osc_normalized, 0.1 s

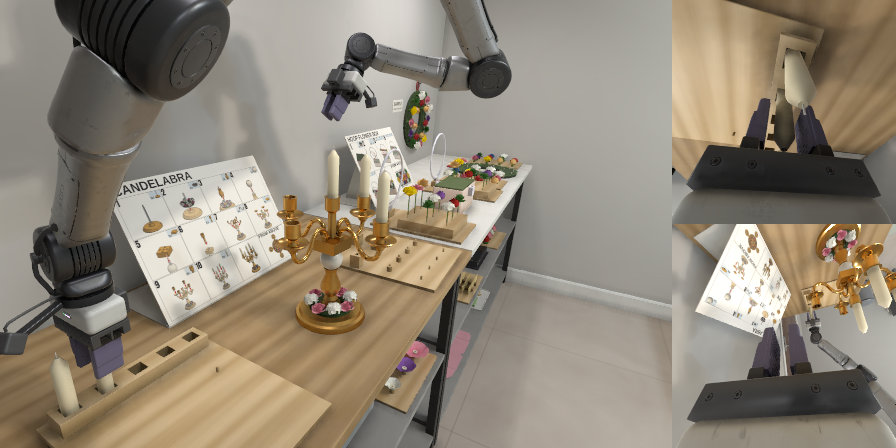R 222 -255 390, 28 49 -82, -86 50 0, 15. L 423 354 86, 0 0 -100, 95 -32 0, 34. Base. Camera 0 749 473, 19 -92 -34, -98 -21 2

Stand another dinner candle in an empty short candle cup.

[0.000, 0.000, 0.000, 0.000, 0.000, 0.000, 0.69, 0.000, 0.000, 0.000, 0.000, 0.000, 0.000, 0.36, 0.000, 0.000, 0.000]
